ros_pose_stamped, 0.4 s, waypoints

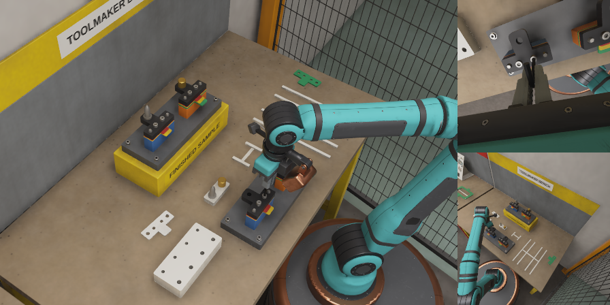R 348 166 162, 4 -1 -100, -25 -97 0, 6. Camera 147 1043 1292, 22 -62 -76, -91 -41 7
pose: {position: {x: 0.3481, y: 0.1663, z: 0.1622}, orientation: {x: 0.992, y: -0.125, z: 0.019, w: 0.001}}
gripper: {position: 0.0056}

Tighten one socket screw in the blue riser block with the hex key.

pose: {position: {x: 0.3479, y: 0.1664, z: 0.1601}, orientation: {x: 0.992, y: -0.125, z: 0.019, w: 0.001}}
gripper: {position: 0.0000}
